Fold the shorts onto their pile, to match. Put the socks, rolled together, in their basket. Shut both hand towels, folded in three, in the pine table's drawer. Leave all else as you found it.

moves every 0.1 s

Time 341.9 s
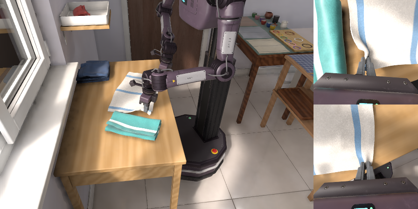C540 R508701557478597506525500597005e515623641 L489701480487599505536500593004e576635476

hold
hold
hold
R501501501500500499504 L500499500
R502501502500500499509
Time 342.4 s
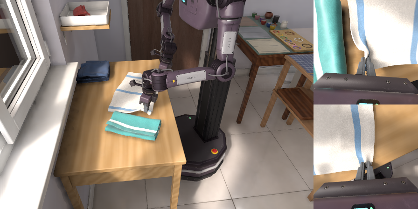C540 R508701557478597505525500597005e515623641 L489701480487599505536500593004e576635476

R502501503500500500500 L500499501
R502502504500500500517 L500499501500500501500
R502502505
R502501505500500500510 L501499500501501502500
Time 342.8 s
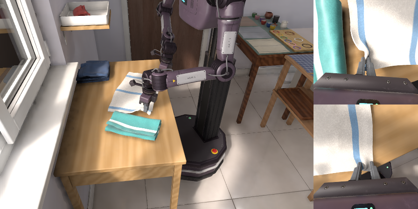C540 R509702559479598505525500597022e515623642 L489701480487599505535500594004e577635476

R502500505
R501499504500500501507 L501500500500500502500
R502499504
R502499504500500500500 L501500501501500501500
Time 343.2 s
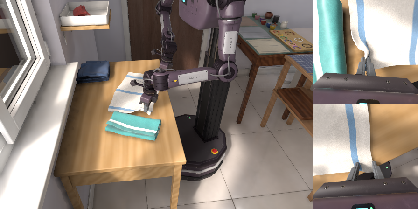C540 R509702561478597505525500597036e514621643 L489701480484599506536500593004e578635474

R502498503 L501499500501501502500
R502496503
R501493502 L501499500501500501500
R500489501500500500505 L501500500501500501500
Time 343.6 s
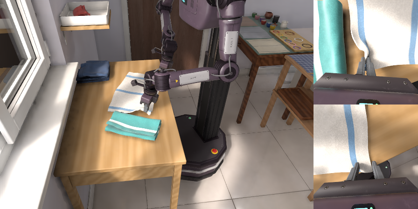C540 R509700562478597505525500597036e514620645 L489701480482598507536500593004e580635474

R497484500500500501500 L501500500500500502500
R493478497501500502500 L501499500500500502500
R488474495501500503500
R484473492501500504504 L501499500501500501500
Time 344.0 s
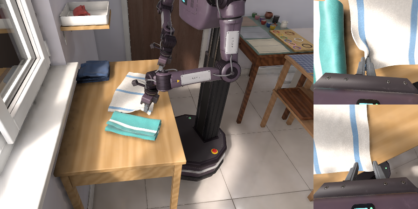C540 R506691561476597506525500597041e516620646 L489701480480598508536500593004e581634473

R479478490501500503496 L500500500501501502500
R476485488500499501495
R475489486 L501499500500500502500
R472489484 L501499501
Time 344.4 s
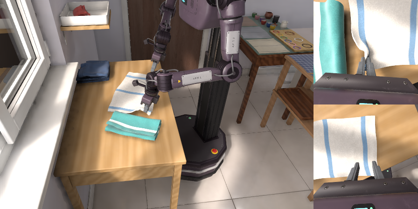C540 R495684555474596506524501597036e521625641 L489701480478597509536500593004e583634472

R470490483 L501500501501500501500
R468491481500499501500 L501500500501501501500
R467492479 L501500500501501502500
R467494478500499500500
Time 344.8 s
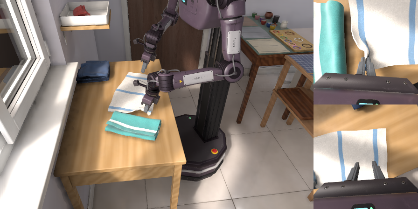C540 R481680546473596506523501597036e524632629 L489701480476596510536499593004e584634472

R469495478500499500500 L501499500500500501500
R471496477500499501503 L501499501500500501500
R473498477500498501500 L501499501500500502500
R475500477 L500499501501500502500
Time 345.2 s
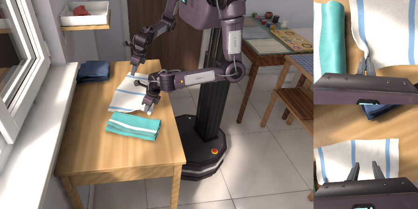C540 R468679536473596506521500598036e519635615 L489701480474596510536500593004e586633471

R476501476500497500500
R477501474499496500503 L501499500500501501500
R477501472499497501503
R476502470500497501503 L501500501500500501500
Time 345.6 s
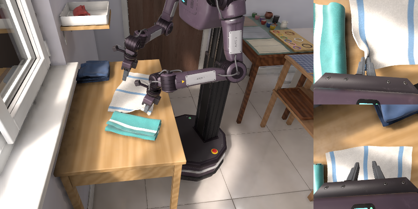C540 R457680524473596505517500599036e513635601 L489701480472595511536500593004e587633471

R477503469500496500503
R479503469499496500495
R482503469499497501500
R486504469499497501500
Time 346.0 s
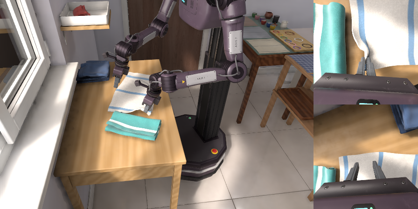C540 R447681509473596503512500599039e505631587 L489701480472595511536500593004e587633471

R489505469499497500505
R492507471500497500500
R495513471
R496518472
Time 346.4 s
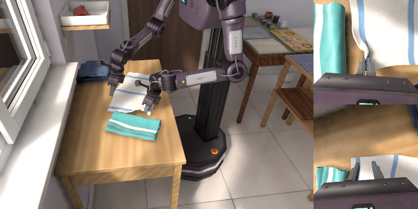C540 R443686495473596503508499600034e500625574 L489701480472595511536500593004e587633471

R498517479
R500513487
R501506494
hold
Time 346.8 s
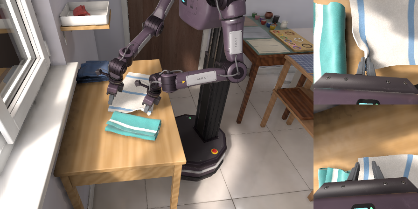C540 R443692488473596503508499600034e499620566 L489701480472595511536500593004e587633471

hold
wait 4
R500499502
hold
hold
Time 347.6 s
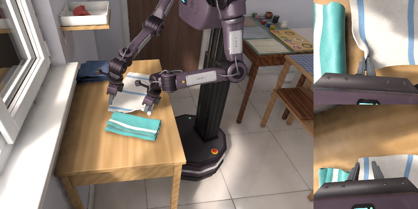C540 R443692488473596502508500600034e499620566 L489701480472595511536500593004e587633471

hold
R501501500499498500500
R502503499499497501500
R502506499500495501500
R501508499500494501500
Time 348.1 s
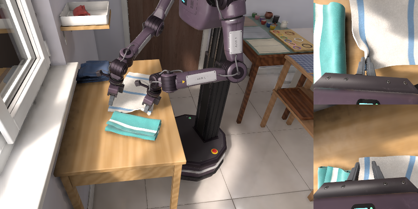C540 R443694487472596501503500600034e499620566 L489701480472595511536500593004e587633471

R501509499500493502500
R501510500500493502500
R501511500500495501500e495496497
R501511500500497501500e495495495
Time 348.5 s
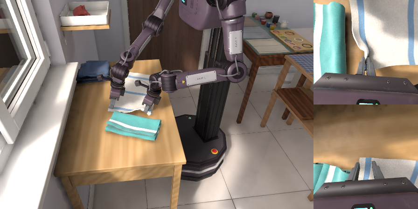C540 R443699487470595498494500600034e498620566 L489701480472595511536500593004e587633471

R500510501e498495495
R501507502e499495495
R501503502
hold
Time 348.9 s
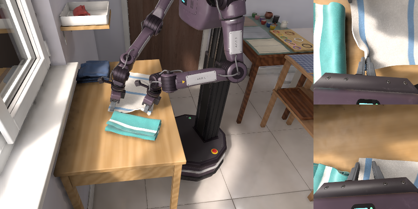C540 R443702487469595498493500600034e498619564 L489701480472595511536500593004e587633471

hold
hold
R500500501
R500501501
R500501502
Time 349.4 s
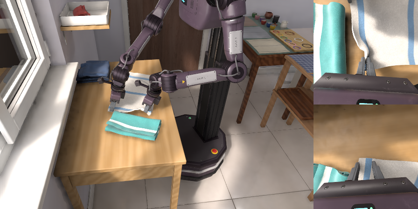C540 R443702486469595498493500600034e498618564 L489701480472595511536500593004e587633471

R501501502 L500499501
R501502502
R500502502e496496497
hold
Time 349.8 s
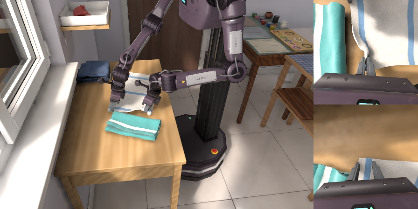C540 R443702486469595498492500600034e497618564 L489701480472595511536500593004e587633471

R500502502500500500495
R500502503
R500502504500500500490
hold
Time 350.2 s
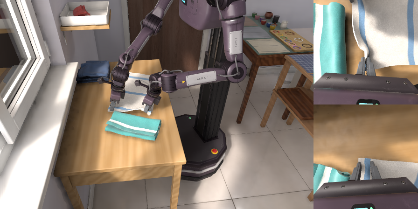C540 R443702487469595497492500600025e497618564 L489701480472595511536500593004e587633471

R501502505500500500497
R501502506
R500502506500500500495
R500503506
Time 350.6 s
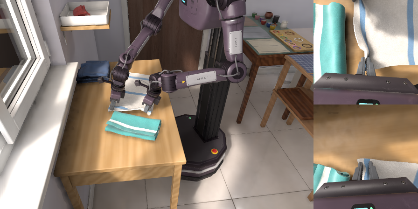C540 R443702487469595497492501600017e497619566 L489701480472595511536500593004e587633471

R500503505500500500496
R501503506
R501503506501500500496
R500503506
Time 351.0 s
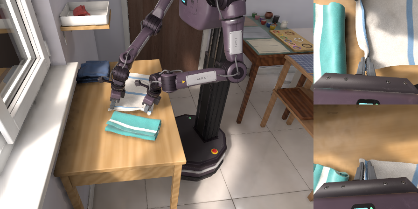C540 R443702488469595497492501600009e497619567 L489701480472595511536500593004e587633471

R500503506501500499497
hold
R501503506500500500500
R501503507
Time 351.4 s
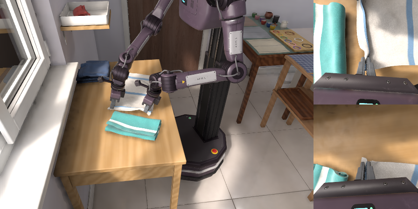C540 R442702489469595497492501600005e496620567 L489701480472595511536500593004e587633471

hold
R500503505
hold
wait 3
R501498505500501500500 L501496501
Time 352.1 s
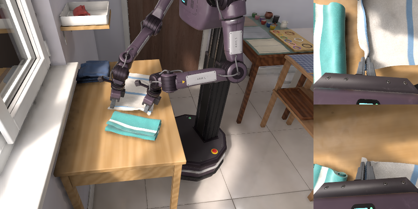C540 R442702489469595497492501600005e496620568 L489701480472595511536500593004e587633471

R501493506500502499500 L501492502499500501500
R501487506499503499500 L501489504498500502500
R502482507498503500500 L502488505498499502500
R502481509498503500500 L502487506498499501500
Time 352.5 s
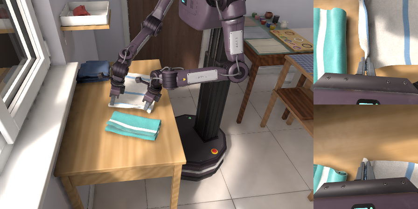C540 R443698492470595496496503600005e497623573 L489697481470595509535502594004e589633471

R502483510498503499500 L502486507497499501500
R502485510498503499500 L502486509497499501500
R501486512498503499500 L503486511498499502500
R502487513497503499500 L504486513498500502500
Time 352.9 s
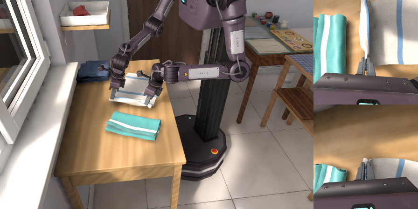C540 R443691496471596495500506600005e499627579 L490691485468594505533506594004e591633472

R502489514497503499500 L505488514497500501500
R502490515498503499500 L504489514497499501500
R502491516498502500500 L503490514498499501500
R503492517498502500500 L503492515498499502500
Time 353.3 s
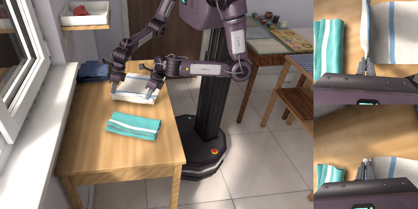C540 R444686502472596492504510599005e503630585 L491686491466594502532510594004e593633473

R503493517497503499500 L503493517497499502500
R502495518497503499500 L504494517
R502496518498502500500 L504495517498500501500
R503497519498502500500 L505497517497499502500
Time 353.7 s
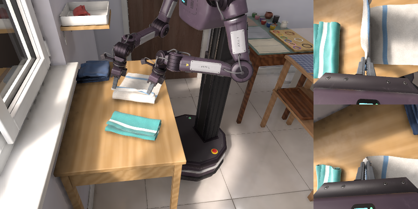C540 R445684509473596489508514599005e508633592 L492684498464593498530513594004e594631468

R503497519498502499500 L505497517
R503498518498502499500 L505499516498499501500
R503499517498503500500 L505500517497499501500
R503502518497503500500 L504502517
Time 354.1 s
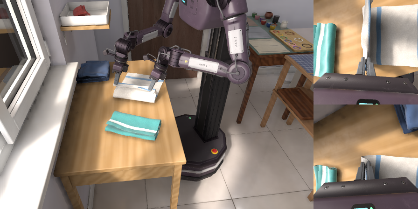C540 R446683517474596487511517598005e514636597 L494683505462592494528517594004e589627459

R502504518497503500500 L504504516498500501500
R502506518497503500500 L504506516497499502500
R501507517497503500500e506501512 L504508515497499502500
R501509516498503500500 L504509515497499501500
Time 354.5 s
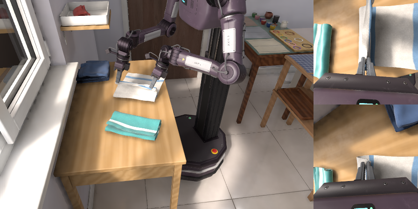C540 R447686525474595483516521596005e519637603 L495686512460591491527521594004e578624452

R502510515497503500500 L504510514497499501500
R502512513497503500500 L504512512498499501500
R501512510498503500500 L504513510498499501500
R501514508499503499500 L504514508
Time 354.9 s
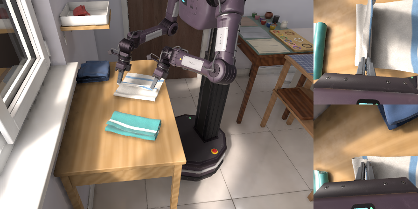C540 R448691530474595481520524595005e522637607 L496691517459590487525525594004e567623450

R500516506499503499500 L503515506499499501500
R500514504499503500500 L503513505
R500510503 L502509503
L502505502
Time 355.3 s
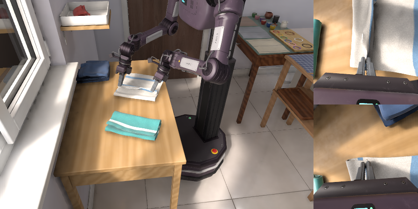C540 R449697532475595481523525594005e522637609 L496697519458590486523526594004e562622451

hold
R499500500
R499500500
hold
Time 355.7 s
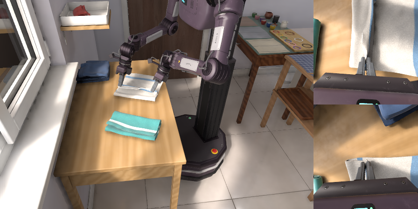C540 R449697532475595481523525594005e522637609 L496697519458590486523526594004e562623452

R499496499 L501498500
R500494498 L501495500
R500492497 L501492499
R501491496 L501491498
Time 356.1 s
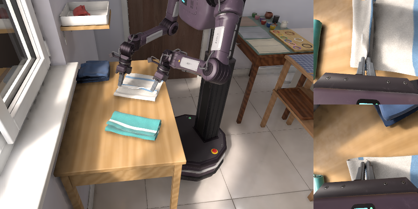C540 R449695532474595481523525594005e522637609 L496695519458590486523526594004e563622451

R500490494 L500491496
R500491493 L499491495
R499491492 L499492494
R498492492 L499492492
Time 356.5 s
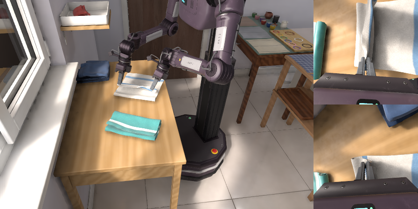C540 R448692529474595481523525594005e522637606 L496692516458590486524526594004e566622450

R498495491 L499495491
R498498491 L498499491
R498501492 L499501492
R498503492 L500503492
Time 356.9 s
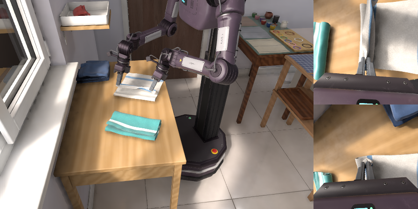C540 R447691525474595481523525594005e519637604 L495691512458590486524525594004e569622449

R499504495 L500504495
R499505498 L500505498
R500506500 L500506500
R500507501 L501507501
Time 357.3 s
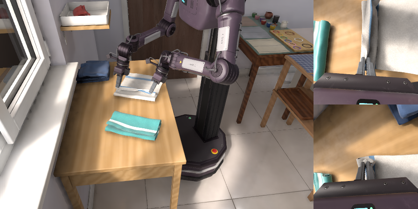C540 R447693523474595481523525594005e518637603 L494693511458590486524526594004e569621448

R501507502 L502507502
R502507503 L502508503
R502507504 L502506504
R502504504 L502504504
